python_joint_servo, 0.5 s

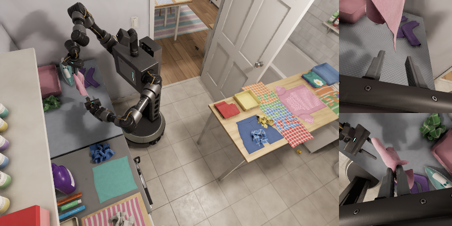R joints 153 13 -120 104 -66 45 -42, 472 -135 1211, 20 -5 -98, 59 -79 16, 7. L joints 83 25 -101 102 -13 22 71, 456 -85 954, -24 -91 -34, -97 25 0, 40. Torso joints 680. Base. Camera 761 974 2238, -45 -34 -83, -71 70 9
right.servo_j([2.675, 0.229, -2.097, 1.815, -1.147, 0.777, -0.729])
right.gripper.move(0.007)
left.servo_j([1.449, 0.428, -1.771, 1.785, -0.234, 0.378, 1.233])
left.gripper.move(0.040)
torso.move(0.680)
base.move(0.000, 0.000, 0.000)

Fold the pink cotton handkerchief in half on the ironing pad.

right.servo_j([2.677, 0.229, -2.098, 1.813, -1.148, 0.779, -0.732])
right.gripper.move(0.006)
left.servo_j([1.443, 0.360, -1.786, 1.767, -0.210, 0.331, 1.250])
left.gripper.move(0.034)
torso.move(0.679)
